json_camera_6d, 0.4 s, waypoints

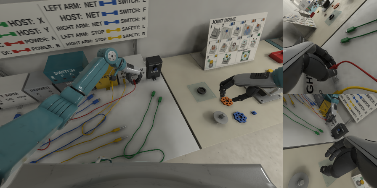R 356 8 450, 0 57 82, -77 -53 37, 28, tips 16 26 125, 24 68 125, 6 69 125. L -41 -72 649, -1 53 85, -96 24 -15, 8, tips 15 -36 124, 23 -58 125, 7 -59 125. Base. Head 0 55. Camera 547, 0 -57 -82
{"right": {"position": [0.356, 0.008, 0.450], "rotation": [-0.642, 0.631, -0.437, -0.767, -0.527, 0.366], "gripper": 0.028, "thumb": [0.016, 0.026, 0.125], "index": [0.024, 0.068, 0.125], "middle": [0.006, 0.069, 0.125]}, "left": {"position": [-0.041, -0.072, 0.649], "rotation": [0.281, 0.814, -0.508, -0.960, 0.235, -0.154], "gripper": 0.008, "thumb": [0.015, -0.036, 0.124], "index": [0.023, -0.058, 0.125], "middle": [0.007, -0.059, 0.125]}, "base": [0.000, 0.000, 0.000], "head": [0.001, 0.965]}

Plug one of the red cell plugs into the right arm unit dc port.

{"right": {"position": [0.356, 0.008, 0.450], "rotation": [-0.642, 0.631, -0.437, -0.767, -0.527, 0.366], "gripper": 0.028, "thumb": [0.016, 0.025, 0.124], "index": [0.024, 0.068, 0.125], "middle": [0.007, 0.069, 0.125]}, "left": {"position": [-0.044, -0.077, 0.655], "rotation": [0.282, 0.814, -0.508, -0.959, 0.236, -0.155], "gripper": 0.000, "thumb": [0.016, -0.056, 0.116], "index": [0.022, -0.048, 0.121], "middle": [0.005, -0.049, 0.120]}, "base": [0.000, 0.000, 0.000], "head": [0.001, 0.965]}
